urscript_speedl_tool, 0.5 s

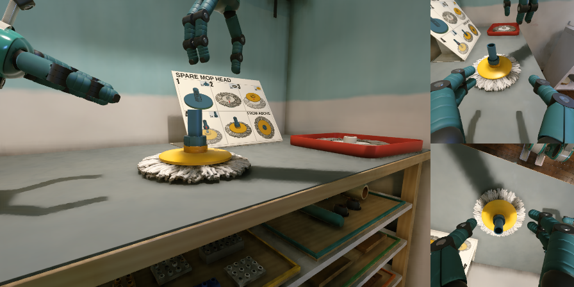R 7 -94 383, 0 100 0, -62 0 -78, 89, tips 0 -54 146, 12 52 147, -12 53 147. L -166 -30 315, 77 38 52, 52 10 -85, 92, tips 0 56 145, 12 -54 147, -12 -54 147. Base. Camera 115, 0 14 99, 100 0 0

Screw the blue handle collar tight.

speedl(in_tool([0.003, 0.001, -0.001, 0.00, 0.00, 0.00]), a=5) # right
rq_move(73) # right
set_thumb([0.000, 0.000, 0.000]) # right
set_index([0.000, 0.000, 0.000]) # right
set_middle([0.000, 0.000, 0.000]) # right
speedl(in_tool([0.000, 0.001, -0.002, 0.00, 0.00, 0.00]), a=5) # left
rq_move(69) # left
set_thumb([0.000, 0.000, 0.000]) # left
set_index([0.000, 0.000, 0.000]) # left
set_middle([0.000, 0.000, 0.000]) # left
set_base([0.000, 0.000, 0.000])
